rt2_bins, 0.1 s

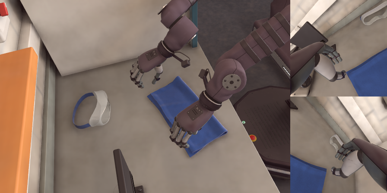R 774 103 104, 20 -13 -97, 97 13 19, 33, tips 15 18 140, 21 66 141, 4 66 140, -13 67 136, -27 69 121. L 699 366 105, 6 1 -100, -97 -21 -7, 33, tips 15 -18 140, 21 -66 141, 4 -66 141, -12 -66 136, -27 -69 121. Camera 821 816 865, -2 -65 -76, -97 20 -14

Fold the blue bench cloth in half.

0 126 127 121 127 133 129 181 128 128 128 128 128 128 128 128 128 128 128 128 128 128 128 127 128 121 127 131 128 180 128 128 128 128 128 128 128 128 128 128 128 128 128 128 128
